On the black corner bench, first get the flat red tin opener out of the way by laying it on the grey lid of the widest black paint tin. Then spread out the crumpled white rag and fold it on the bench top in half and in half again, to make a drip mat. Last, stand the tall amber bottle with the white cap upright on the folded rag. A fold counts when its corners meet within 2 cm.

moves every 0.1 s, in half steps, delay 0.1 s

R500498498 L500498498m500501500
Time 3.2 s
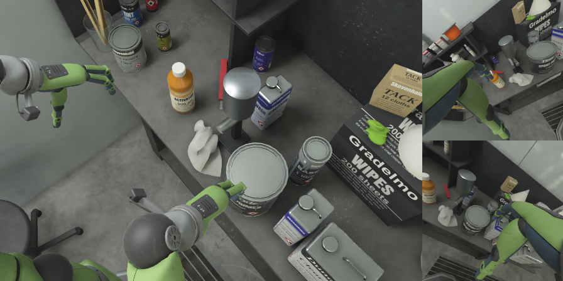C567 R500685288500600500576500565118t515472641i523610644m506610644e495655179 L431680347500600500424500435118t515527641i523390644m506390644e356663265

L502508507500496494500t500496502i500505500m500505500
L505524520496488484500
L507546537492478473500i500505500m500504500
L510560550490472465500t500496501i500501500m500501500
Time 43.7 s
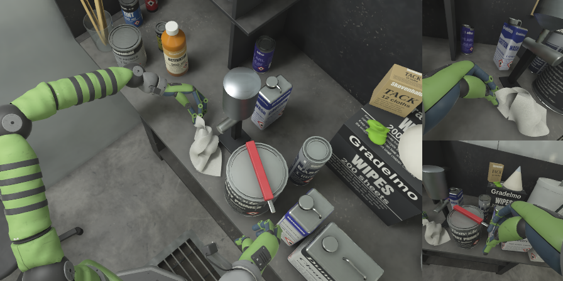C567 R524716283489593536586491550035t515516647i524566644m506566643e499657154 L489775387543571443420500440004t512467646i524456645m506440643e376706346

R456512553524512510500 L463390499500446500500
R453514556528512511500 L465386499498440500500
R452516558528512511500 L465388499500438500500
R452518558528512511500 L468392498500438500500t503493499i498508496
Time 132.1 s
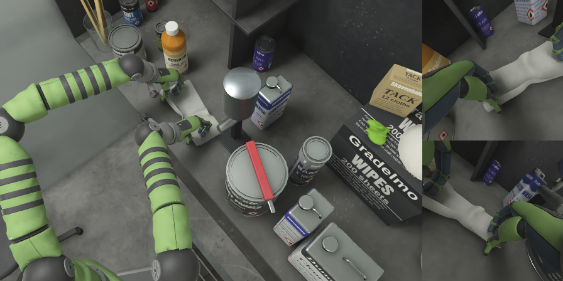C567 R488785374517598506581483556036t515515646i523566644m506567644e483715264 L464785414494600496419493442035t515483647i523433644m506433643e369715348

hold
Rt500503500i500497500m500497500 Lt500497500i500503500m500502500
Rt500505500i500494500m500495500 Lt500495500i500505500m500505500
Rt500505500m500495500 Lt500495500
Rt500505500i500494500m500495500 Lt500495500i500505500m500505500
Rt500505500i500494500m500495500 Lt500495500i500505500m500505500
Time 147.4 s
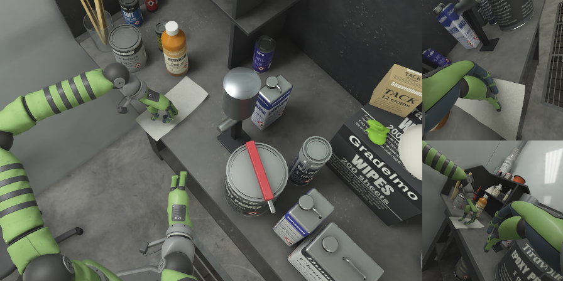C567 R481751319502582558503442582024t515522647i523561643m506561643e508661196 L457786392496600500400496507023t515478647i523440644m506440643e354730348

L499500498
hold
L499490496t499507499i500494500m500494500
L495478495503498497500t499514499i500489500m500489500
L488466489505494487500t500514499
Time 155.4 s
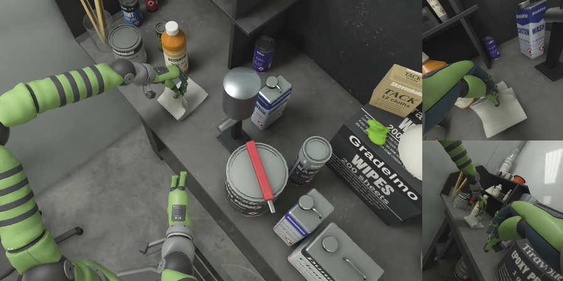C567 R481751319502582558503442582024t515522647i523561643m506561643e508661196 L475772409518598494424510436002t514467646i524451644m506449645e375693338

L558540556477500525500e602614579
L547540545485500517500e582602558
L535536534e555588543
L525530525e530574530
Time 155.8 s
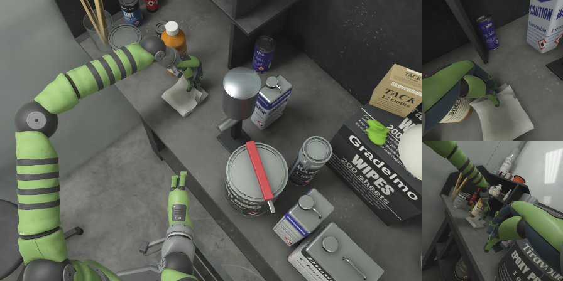C567 R482751319502582558503442582024t515522647i523561643m506561643e508661195 L485779419502598478424487437002t514467646i524451644m506449645e393714353

L518524519e521564524
L512514511e513542514
L505506503
hold
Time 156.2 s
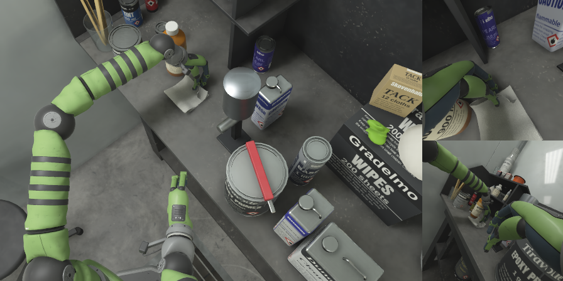C567 R481751319502582558503442582024t515522647i523561643m506561643e508661195 L489785423501597478424487436002t515467646i524451644m506448645e397725357

hold
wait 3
Lt501491500i498505497m499504497
Lt500505501i500493499m500494498
Lt500516500i500484499m500487498
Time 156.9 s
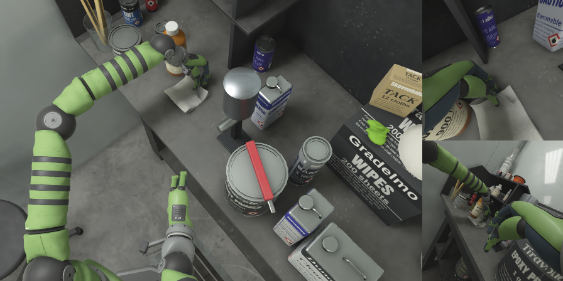C567 R481751319502582558503442582024t515522647i523561643m506561643e508661195 L489785424501598478424487436003t515467646i523451644m506448645e397726357

Lt501518500i500483500m500486499
Lt500513500
Li500496500m500497500
L500494498t500502500
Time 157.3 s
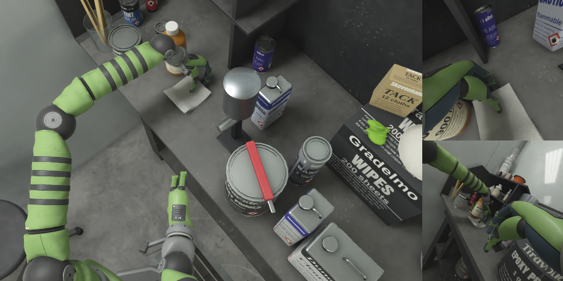C567 R481751319502582558503442582024t515522647i523561643m506561643e508661195 L489785424501598478424487436036t515484647i523433644m506433643e397726357

hold
hold
L499496496
hold
L500494498
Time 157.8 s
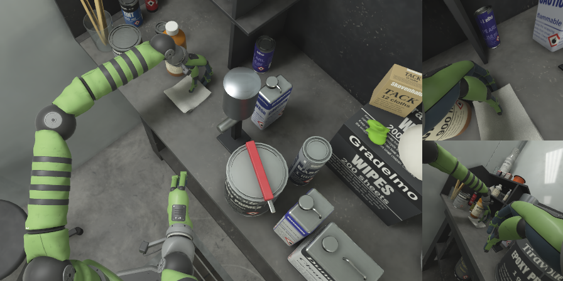C567 R481751319502582558503442582024t515522647i523561643m506561643e508661195 L489785424501598478424487436037t515485647i523433644m506433643e397726357

L502490499500500498500
L502484499503500497500
L502476500508500492500
L504468501511500490500
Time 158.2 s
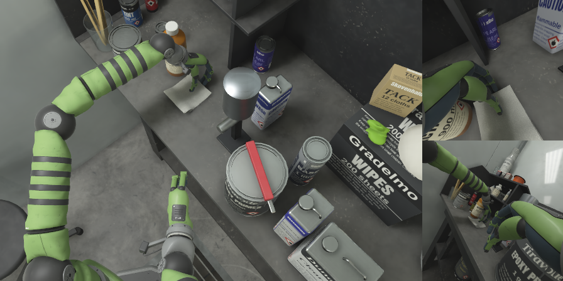C567 R482751319502582558503442582024t515522647i523561643m506561643e508661195 L490782424504598480424490436037t515485647i523433644m506433643e396725357

L502454500513500489500
L498442493513502489500
L483432479520504486500
L469430461527506484500
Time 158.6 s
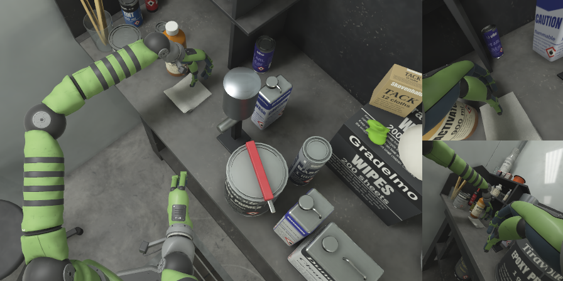C567 R482751319502582558503442582024t515522647i523561643m506561643e508661195 L490775424510599487423500436037t515485647i523433644m506433643e392721356

L452436447529506485500e391442456
L445444441526508486500e393446448
L448458446521506489500
L455468456515504491500
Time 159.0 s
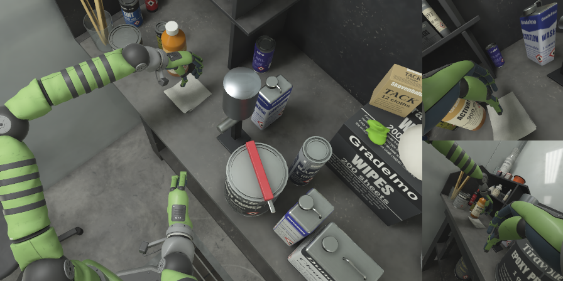C567 R481751319502582558503442582024t515522647i523561643m506561643e508661196 L481762415520598507421520442037t515485647i523433644m506433643e369708345

L472482470508502494500
L487490484503502497500
hold
hold
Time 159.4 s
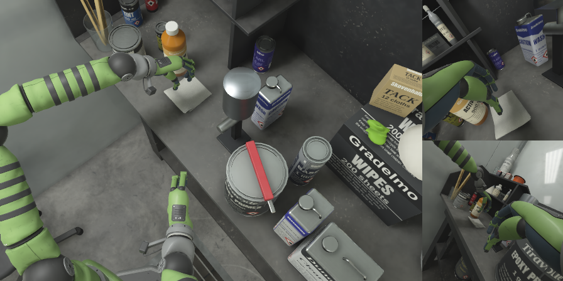C567 R482751319502582558503442582024t515522647i523561643m506561643e508661196 L477760412523597510421525444037t515485647i523433644m506433643e364705341

L500498498
L499498498t500503500i500498500m500497500
L491494496496494493500t500508499i500492500m500492500
L481488495492484483500t500513498i500487500m500487500
L467480494486474472500t500516497i500484500m500484500
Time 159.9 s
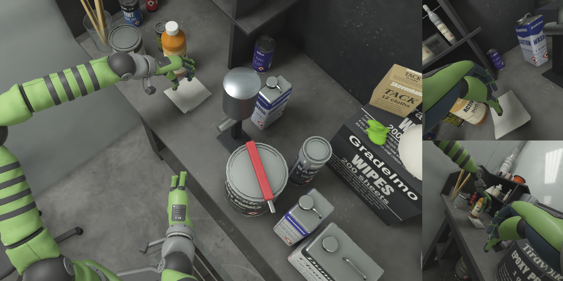C567 R481751319502582558503442582024t515522647i523561643m506561643e508661196 L477760412524597509422525443043t515488646i523430644m506430643e363705341

L458476494484470465500t500518497i500483500m500483500
L454476493481466462500t500518500i500483500m500483500
L455476491481466460500t500515500i500483500m500483500
L455476491481464460500t500511499i500487500m500487500
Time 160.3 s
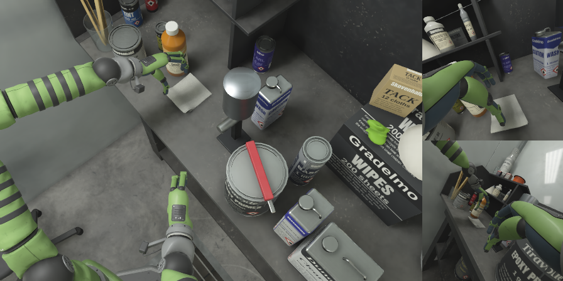C567 R481751319502582558503442582024t515522647i523561643m506561643e508661196 L471756411542591506440532427084t515508645i523409644m506409644e356699334

L455478491481466460500t500511497
L455478491481466460500t500507498
L457480491481466460500
L459478492481464460500
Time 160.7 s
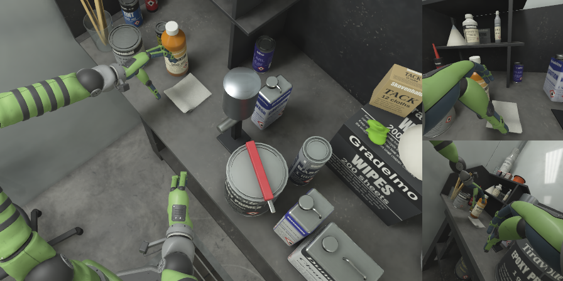C567 R482751319502582558503442582024t515522647i523561643m506561643e508661196 L464752410563578507467534412111t515521643i523396644m506396644e355687322

L462480497481464462500
L463482501481464462500
L463484507481466460500
L458482527481466460500
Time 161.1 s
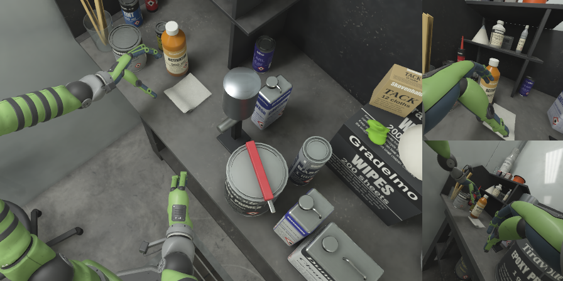C567 R482751319502582558503442582024t515522647i523561643m506561643e508661196 L457747410578561515497527404112t515523643i523396644m506396644e360676313

L450480551481466462500e497506505
L453480579483468463500
L462484594484470465500
L491494595488474472500
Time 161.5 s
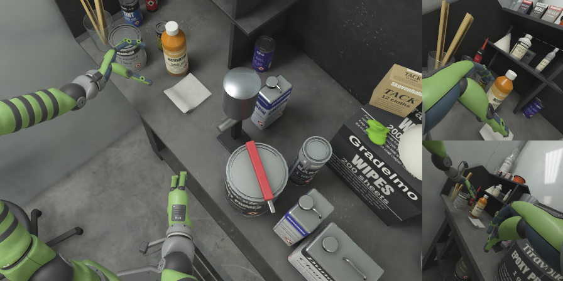C567 R481751319502582558503442582024t515522647i523561643m506561643e508661196 L449743420587542526524512404112t515523643i523396644m506396644e360677313

L520504585491480479500
L545512561495488488500
L548514537
L536508513
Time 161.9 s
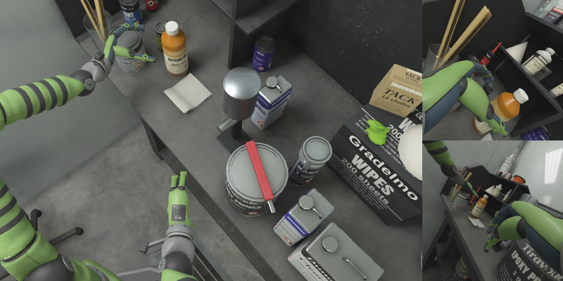C567 R482751319502582558503442582024t515522647i523561643m506561643e508661196 L451743438588531535537500407112t515523643i523396644m506396644e362685325

L516502502
hold
hold
hold
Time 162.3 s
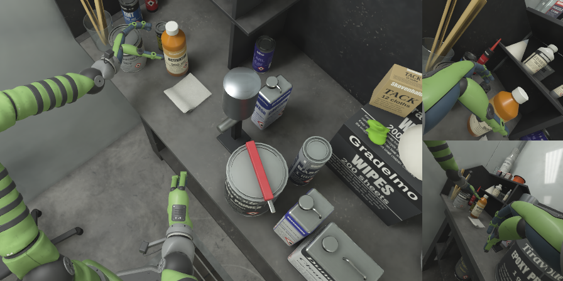C567 R481751319502582558503442582024t515522647i523561643m506561643e508661195 L455745440588531536538500408112t515523643i523396644m506396644e365687328

L514502501
L529508509e508522525
L543514517e512534536
L548516520e515538541
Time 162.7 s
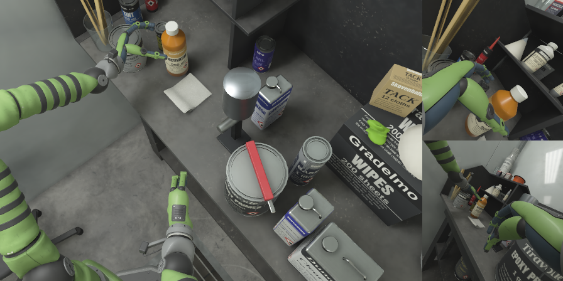C567 R482751319502582558503442582024t515522647i523561643m506561643e508661196 L460747442588531536538500407112t515523643i523396644m506396644e366690332

L551514519e519536540
L549514517e519536538
L542512513e515536533
L532508510e508532525
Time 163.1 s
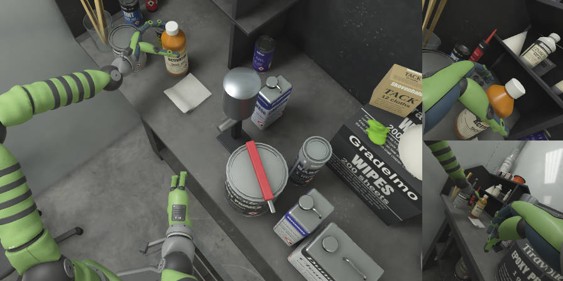C567 R481751319502582558503442582024t515522647i523561643m506561643e508661196 L468750445588531536538500407112t515523643i523396644m506396644e369695337

L517502504e504520516
Le502510507
hold
hold
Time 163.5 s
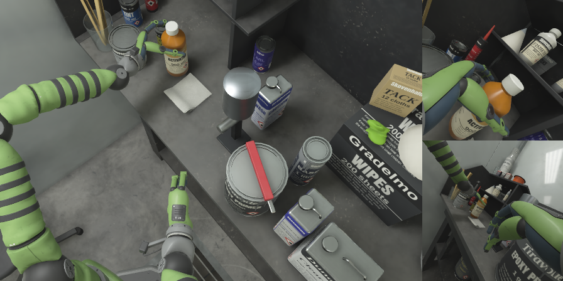C567 R481751319502582558503442582024t515522647i523561643m506561643e508661195 L471751447588531536538500407112t515523643i523396644m506396644e370699340

hold
Lt500498500i500503500m500503500
Lt500492500i500508500m500509500
Lt500492503i500512500m500512500
Lt500489500i500512500m500512500
Lt500490500i500512500m500512500
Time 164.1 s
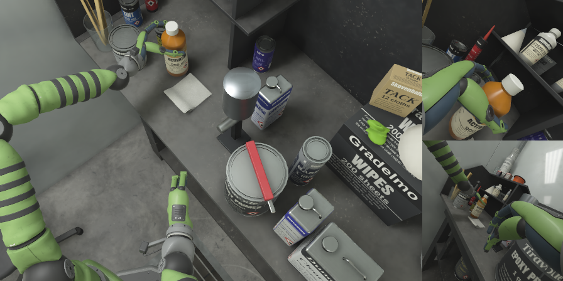C567 R481751319502582558503442582024t515522647i523561643m506561643e508661195 L471751447588531536538500407097t515516644i523404644m506404644e370699340

Lt500489499i500512500m500512500
Li500510500m500506500
Lt500496499i500505500m500501500
Lt501491504i499506499m500505499
